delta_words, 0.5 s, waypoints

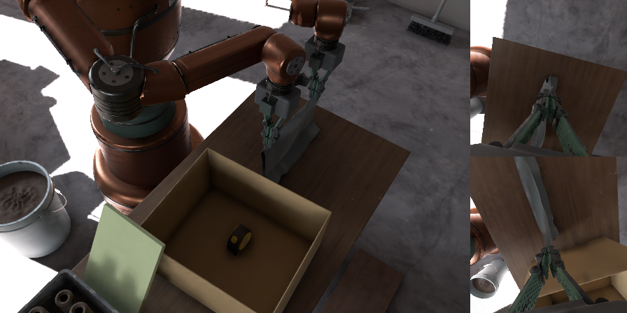R 97 863 704, -5 100 -7, 79 0 -61, 2. L 245 886 906, 1 100 0, 79 -1 -61, 3. Camera 1052, 0 80 60, 100 -1 0

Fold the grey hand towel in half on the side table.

R left 73 down 76 away 55 tipaway 0 close 2 L left 62 down 65 away 46 tipaway 0 open 2
